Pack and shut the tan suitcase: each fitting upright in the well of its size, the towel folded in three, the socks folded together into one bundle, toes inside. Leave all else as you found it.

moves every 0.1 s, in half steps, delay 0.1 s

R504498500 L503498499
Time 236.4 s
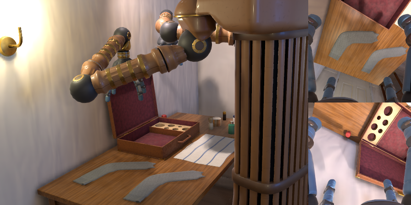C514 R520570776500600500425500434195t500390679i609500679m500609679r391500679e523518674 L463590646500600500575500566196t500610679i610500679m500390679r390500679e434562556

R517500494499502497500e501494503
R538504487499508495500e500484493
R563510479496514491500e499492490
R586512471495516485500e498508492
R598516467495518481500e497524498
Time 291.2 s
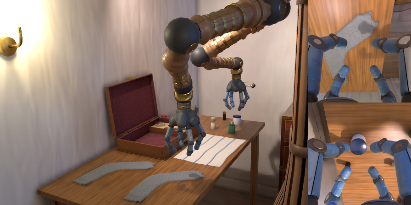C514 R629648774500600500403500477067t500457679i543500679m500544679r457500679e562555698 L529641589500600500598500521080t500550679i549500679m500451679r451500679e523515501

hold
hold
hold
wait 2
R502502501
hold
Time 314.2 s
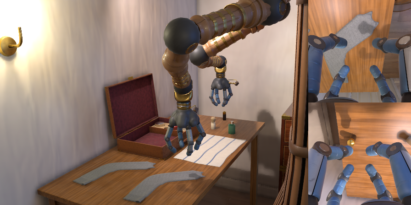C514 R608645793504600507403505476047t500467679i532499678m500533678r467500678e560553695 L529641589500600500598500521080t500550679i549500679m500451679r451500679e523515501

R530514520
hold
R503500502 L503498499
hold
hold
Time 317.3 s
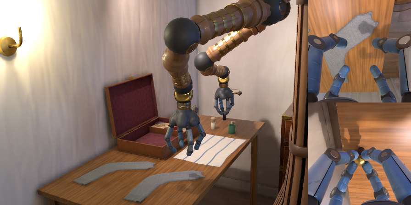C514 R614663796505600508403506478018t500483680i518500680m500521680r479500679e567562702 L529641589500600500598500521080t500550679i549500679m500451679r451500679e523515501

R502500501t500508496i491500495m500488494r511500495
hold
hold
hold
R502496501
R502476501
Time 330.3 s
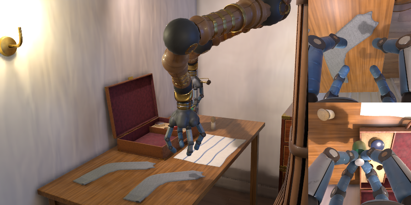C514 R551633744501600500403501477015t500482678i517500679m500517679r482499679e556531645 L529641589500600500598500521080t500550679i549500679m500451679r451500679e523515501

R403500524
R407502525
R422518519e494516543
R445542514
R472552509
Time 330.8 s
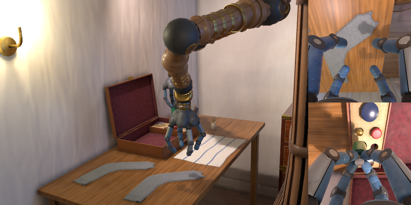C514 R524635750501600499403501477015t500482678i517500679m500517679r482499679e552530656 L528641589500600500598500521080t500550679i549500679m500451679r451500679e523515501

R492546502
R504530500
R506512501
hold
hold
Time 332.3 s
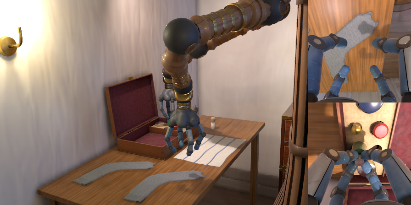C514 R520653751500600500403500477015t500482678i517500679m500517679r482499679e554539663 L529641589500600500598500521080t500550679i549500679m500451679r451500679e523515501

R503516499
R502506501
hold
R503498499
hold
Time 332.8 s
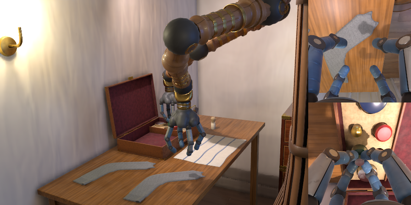C514 R520657751500600500403500477015t500482678i517500679m500517679r482499679e555541664 L529641589500600500598500521080t500550679i549500679m500451679r451500679e523515501

hold
hold
Rt500504498i493501497m500492496r507500497
Rt500501500i499500500m500499500r501500500
Rt500499500i501500500m500501500r499500500
Rt500499499i501500499m500501499r499500499
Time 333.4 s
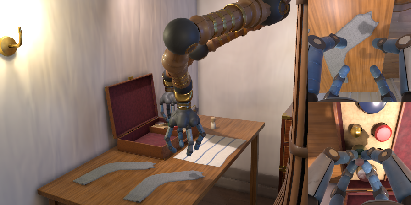C514 R520657751500600500403500477018t500481679i518500680m500518680r481499680e555541664 L529641589500600500598500521080t500550679i549500679m500451679r451500679e523515501

Rt500498499i502500499m500502499r498500499
R503500502t500497500i503500500m500503500r498500500
Rt500493500i507500500m500508500r493500500
hold
Rt500497500
Rr498501500
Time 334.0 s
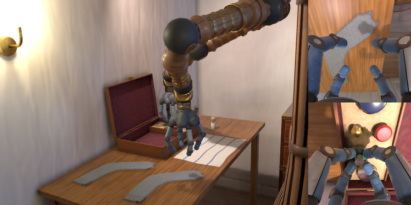C514 R520657751500600500403500477032t500474678i525500679m500525679r475499679e555541664 L529641589500600500598500521080t500550679i549500679m500451679r451500679e523515501

R502486501m500500499
R502466501
R516448500
R538434502e495476476
R565444503
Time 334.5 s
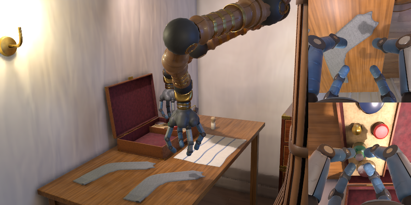C514 R521651751500600500403500477033t500474679i526500679m500527678r473500679e554538662 L528641589500600500598500521080t500550679i549500679m500451679r451500679e523515501

R588472505
R601496505
R603502507
R603500507e508520493
R603500507
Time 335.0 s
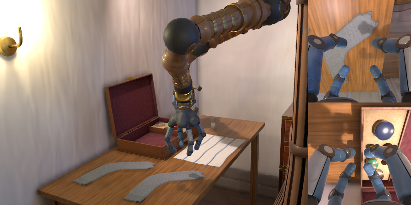C514 R544643752499600500403499477033t500474679i526500679m500527678r473500679e555536655 L529641589500600500598500521080t500550679i549500679m500451679r451500679e523515501

R601500505
R602498504
R604500505e509526508
R603502507e512532512
R590504504
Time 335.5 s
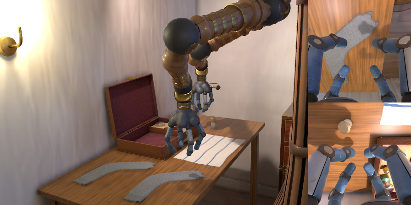C514 R572643753499600500403499477033t500474679i526500679m500527678r473500679e557542655 L529641589500600500598500521080t500550679i549500679m500451679r451500679e523515501

R567506504
R540508503
R518504501
hold
hold
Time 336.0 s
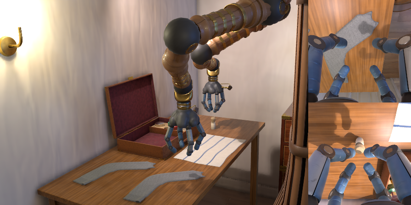C514 R587645754500600500403500477033t500474679i526500679m500527678r473500679e559546659 L529641589500600500598500521080t500550679i549500679m500451679r451500679e523515501

R502516501t500494500i506500500m500506500r494500500
R503536502500498500500t500490500i510500500m500510500r490500500
R504552500e513528501
R503558499e516530500
R502546501e512522503
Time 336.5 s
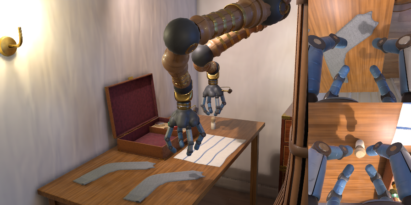C514 R587652754500600500403500476050t500465679i534500679m500534678r465500679e560550659 L529641589500600500598500521080t500550679i549500679m500451679r451500679e523515501

R503532499i501500500e506514501
R503516499
hold
hold
hold
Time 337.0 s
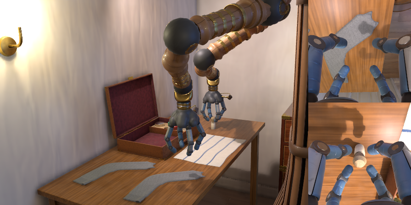C514 R587659754500600500403500476053t500464679i536500679m500536678r463500679e562554660 L529641589500600500598500521080t500550679i549500679m500451679r451500679e523515501

Rt500502500i497500500m500498500r503500500
Rt500504500i495500500m500496500r505500500
Rt500504500i495500500r505500500
Rt500504500i495500500m500496500r505500500
R502500501t500504500i495500500m500496500r505500500
Rt500504500i495500500m500496500r505500500
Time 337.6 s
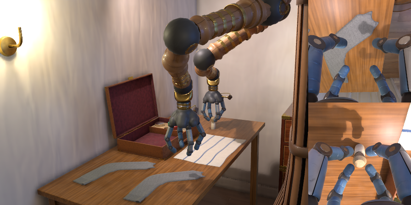C514 R587659754500600500403500476043t500469679i531500679m500532678r469500679e562554660 L529641589500600500598500521080t500550679i549500679m500451679r451500679e523515501

Rt500504500i495500500m500496500r505500500
Rt500504501i495500500m500496501r505500500
Rt500504501i495500500m500496501r506500500
Rt500505500i494500500m500495500r506500500
Rt500506499i499500499m500494499r501500499
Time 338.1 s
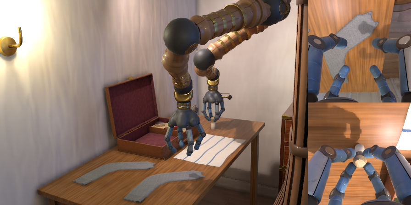C514 R587659754500600500403500476031t500476679i524500680m500526679r476500680e562554660 L529641589500600500598500521080t500550679i549500679m500451679r451500679e523515501

Rt500506500m500494500
Rt500503498i493500497m500495498r507500497
Rt500505496i487500495m500490494r513500495
Rt500509494i483500492m500485491r517500492
hold
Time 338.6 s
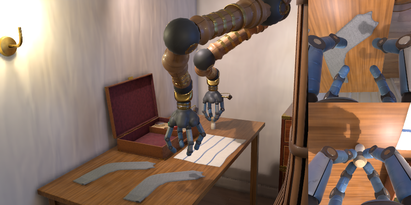C514 R587660754500600500403500476026t500478679i522500679m500524679r477500679e562554660 L529641589500600500598500521080t500550679i549500679m500451679r451500679e523515501

Ri485501493
Rm500487493r515500493
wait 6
R503496502
R503478502
R502454501
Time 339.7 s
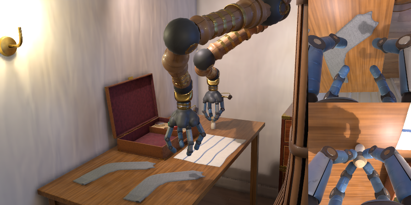C514 R588659754500600500403500476025t500479678i522500679m500523679r478500679e562554660 L529641589500600500598500521080t500550679i549500679m500451679r451500679e523515501

R500426500e485466489
R498408499e481458484
R481410496e480452483
R460424493e482450480
R433454489e487454474
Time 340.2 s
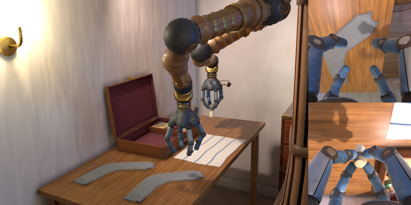C514 R584637753500600500403500476025t500479678i522500679m500523679r478500679e558544656 L529641589500600500598500521080t500550679i549500679m500451679r451500679e523515501

R411484485e493464473
R402498485e496474475
R402500482
R402500482500500500500
R404498481
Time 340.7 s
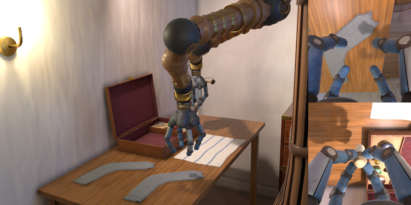C514 R558633749501600500403501477025t500479678i522500679m500523679r478500679e556534650 L528641589500600500598500521080t500550679i549500679m500451679r451500679e523515501

R403498483i486501493m500486492r515501493
R402498482e499490495
R403500483e498494499
R406500482e496494507
R408502483
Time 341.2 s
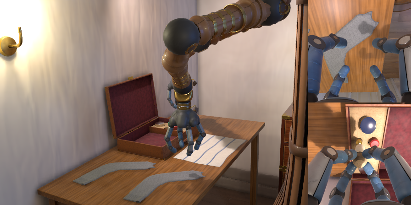C514 R531634744501600500403501477025t500479678i522500679m500523679r478500679e555530648 L529641589500600500598500521080t500550679i549500679m500451679r451500679e523515501

R417510484
R439532490
R464550495
R487550499
R500538500
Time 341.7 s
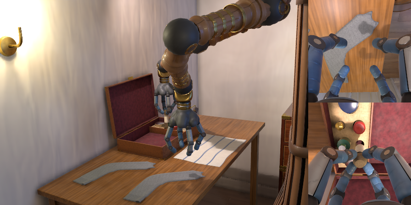C514 R512642740501600500403501477025t500479678i522500679m500523679r478500679e554532653 L529641589500600500598500521080t500550679i549500679m500451679r451500679e523515501

R505520499
R504504500
hold
hold
R503504502
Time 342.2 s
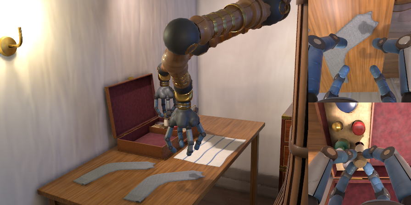C514 R513646740500600500403500477025t500479678i522500679m500523679r478500679e554534654 L529641589500600500598500521080t500550679i549500679m500451679r451500679e523515501

R504510505
R504516505
R503518502
R504520500
R503522502
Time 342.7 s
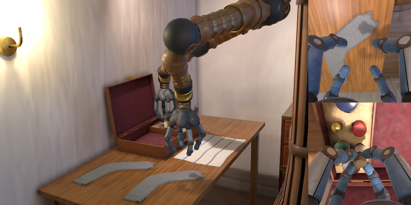C514 R513650741500600500403500477025t500479678i522500679m500523679r478500679e555536655 L529641589500600500598500521080t500550679i549500679m500451679r451500679e523515501

R503526502
R502528501r515502493e507526511
R502524501
R504518500
hold
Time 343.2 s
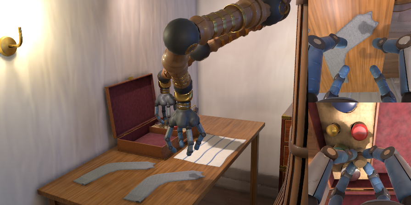C514 R513657741501600500403501477025t500479678i522500679m500523679r478500679e556541657 L529641589500600500598500521080t500550679i549500679m500451679r451500679e523515501

hold
R502498501
hold
Rt500506497i489501495m500489495r511501495
Rt500502499i496500498m500496498r504500498
Rt500499500i501500500m500501500r499500500
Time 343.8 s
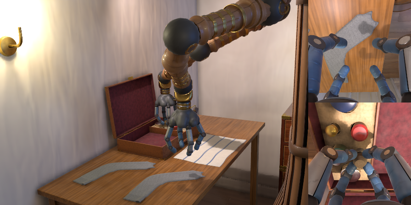C514 R513658741500600500403500477025t500479678i522500679m500524679r477500679e556542658 L529641589500600500598500521080t500550679i549500679m500451679r451500679e523515501

Rt500499500i501500500m500501500r499500500
Rt500498500i502500500m500501500r499500500
Rt500498500i502500500m500502500r498500500
Rt500494499i506500499m500505499r494500499
Rt500493500i507500500m500507500r493500500
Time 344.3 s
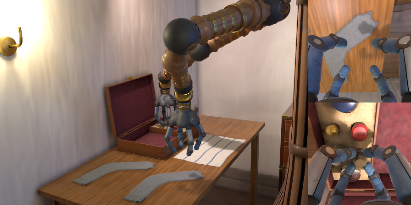C514 R513658741500600500403500477032t500476679i525500679m500527679r474500680e556542658 L529641589500600500598500521080t500550679i549500679m500451679r451500679e523515501

Rt500494500i506500500m500506500r494500500
Ri503500500m500503500r497500500
Rm500499500
Rm500499500
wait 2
R503496499
R503476499
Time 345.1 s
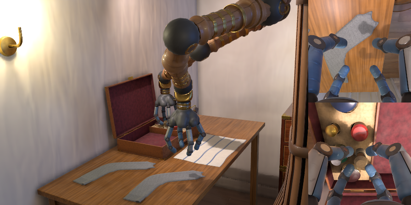C514 R513658741500600500403500477044t500469679i532500679m500532679r468500679e556542658 L529641589500600500598500521080t500550679i549500679m500451679r451500679e523515501

R507452500
R524434495
R541432489500496500500
R537456489500482500500
R526484494501468498500
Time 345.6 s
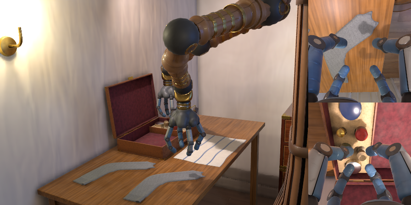C514 R518644739499600500404499474044t500469679i532500679m500532679r468500679e555534650 L529641589500600500598500521080t500550679i549500679m500451679r451500679e523515501

R525498496499464497500
R530502492498464499500e514520485
R541500489500462500500
R548498489500462500500
R550500485500464500500
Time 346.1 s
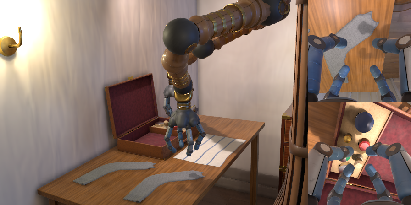C514 R527643736500600500419500441044t500469679i532500679m500532679r468500679e559537644 L528641589500600500598500521080t500550679i549500679m500451679r451500679e523515501

R549500487500464500500
R549500487500464500500
R549500487498464499500
R549500487498464499500
R549500487500464500500e526528476
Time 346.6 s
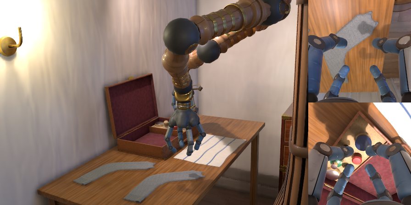C514 R540643732500600500445500417044t500469679i532500679m500532679r468500679e564541636 L529641589500600500598500521080t500550679i549500679m500451679r451500679e523515501

R551500488501464498500e530534476
R549500487500464500500
R547500486500462500500
R549500487498462499500
R549500487498464499500
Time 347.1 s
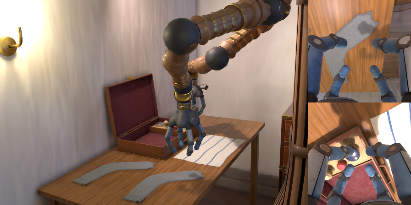C514 R553643728500600501478501402044t500469679i532500679m500532679r468500679e572549629 L529641589500600500598500521080t500550679i549500679m500451679r451500679e523515501

R549500487498464499500
R545500489500464500500e535534483
R538500490500464500500e537536484
R530500492500464500500e531530490
R524504495498466499500e527528497
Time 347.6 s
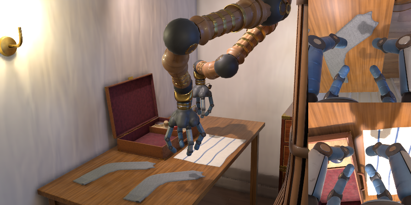C514 R565643725500600501514501401044t500469679i532500679m500532679r468500679e582558623 L529641589500600500598500521080t500550679i549500679m500451679r451500679e523515501

R535522492498474499500
R545538489500486500500
R533548491499494502500
R514548496
R506528501500500500500
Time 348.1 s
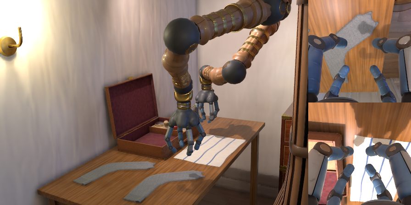C514 R572652722500600500531500405044t500469679i532500679m500532679r468500679e590565621 L529641589500600500598500521080t500550679i549500679m500451679r451500679e523515501

R503508502
hold
hold
hold
Re478478501
Re451452504
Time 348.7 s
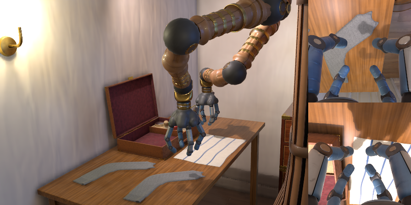C514 R573654723500600500531500405044t500469679i532500679m500532679r468500679e590566622 L529641589500600500598500521080t500550679i549500679m500451679r451500679e523515501

Re440438507
Re440436511
Re443434515
Re445434519
Re447434523
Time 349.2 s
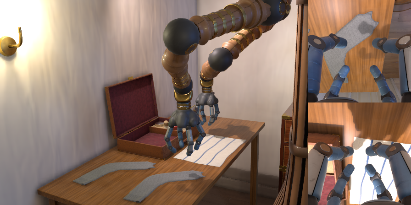C514 R573654723499600500530500405044t500469679i532500679m500532679r468500679e575550625 L528641589500600500598500521080t500550679i549500679m500451679r451500679e523515501

Re449434528
Re451434532
Re456438537
Re458438540
Re459436546
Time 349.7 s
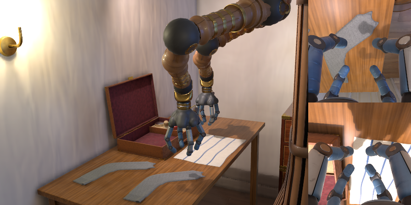C514 R573655723499600500530500405044t500469679i532500679m500532679r468500679e562533633 L529641589500600500598500521080t500550679i549500679m500451679r451500679e523515501

Re461434547
Re465440552
Re469442554
Re471440557
Re475442559
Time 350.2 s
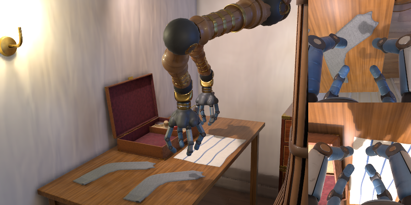C514 R573654723499600500531500405044t500469679i532500679m500532679r468500679e552516647 L529641589500600500598500521080t500550679i549500679m500451679r451500679e523515501

Re478446561
Re482450563
Re489466547
hold
hold
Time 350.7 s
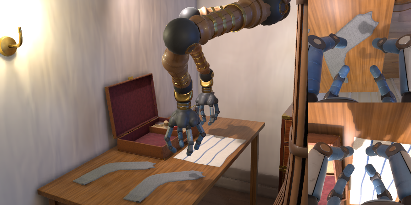C514 R573654723500600500530500405044t500469679i532500679m500532679r468500679e547504663 L528640589500600500598500521080t500550679i549500679m500451679r451500679e523515501

R503500499
hold
hold
Rt500495500i505500500m500505500r496500500 L517500519t500496500i495500500m500504500r504500500
Rt500494500i506500500m500506500r494500500 L532504540t500490500i489500500m500510500r510500500
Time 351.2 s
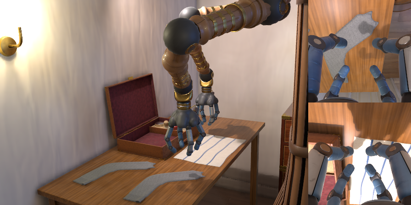C514 R573654723500600500530500405044t500468679i532500679m500532679r468500679e546503663 L529641589500600500598500521080t500550679i549500679m500451679r451500679e523515501

L549506559t500499500i497500499m500502500r502500500e478550545
L561508575t500495498i491500497m500508498r508500498e473562563
L567508580t500496500i495500500m500504500r504500500e473566570
L567508580t500496501i497500501e478568577
L567508580t500497501i499500501m500503501r503500501e483570580
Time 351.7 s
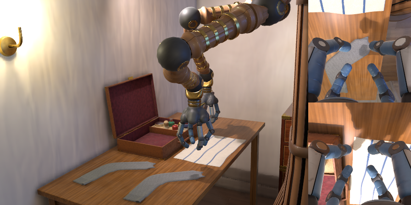C514 R573654723500600500530500405055t500463679i538500679m500538679r462500679e546503663 L544643608500600500598500521061t500541678i538500678m500460678r460500678e517529514

L568510581t500498499i496500499m500504499r504500499e487570585
L569510580t500493497i489500496m500511496r511500496e493568588
L567508580t500498499i498500499m500502499r502500499e497564589
L567508580502500501500t500496500i496500499m500504499r504500499e504562593
L567510580t500503502i506500503m500495503r495500503e510560594
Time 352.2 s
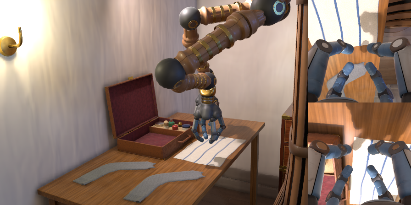C514 R573654723500600500530500405055t500463679i538500679m500538679r462500679e546503663 L562646630500600500598500521049t500535677i532500677m500467677r467500677e515549539

L568510579i505500502e515558594
L567508580e522556594
L567508580m500498500r498500500e527552592
L568510579e532548593
L568510579e537544591
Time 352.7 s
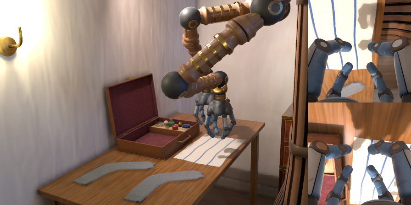C514 R573654723500600500530500405055t500463679i538500679m500538679r462500679e546503662 L580649652500600499598500521056t500538679i537500679m500463679r463500679e520565566

L567508580502498501500e541540589
L565508579e544534588
L566510578e545530586
L567510580e548524584
L565510579e549518582
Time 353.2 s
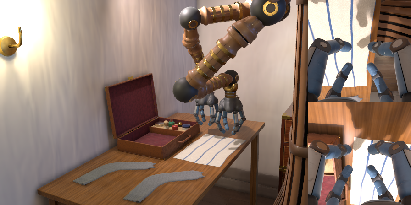C514 R573655723500600500530500405055t500463679i538500679m500538679r462500679e546503662 L598652674500600499598500522056t500538679i537500679m500462679r462500679e532576592

L565508579e550512580
L562508576e551508576
L552506562e539504560
L535504543e525500540
L517500522
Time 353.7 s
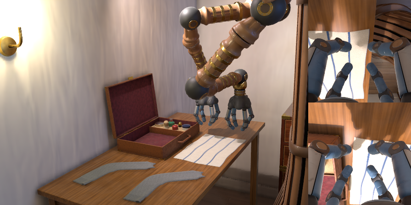C514 R573655723500600500530500405055t500463679i538500679m500538679r462500679e546503663 L614654694499600498598501522056t500538679i537500679m500462679r462500679e547580615

L503498506
hold
hold
hold
hold
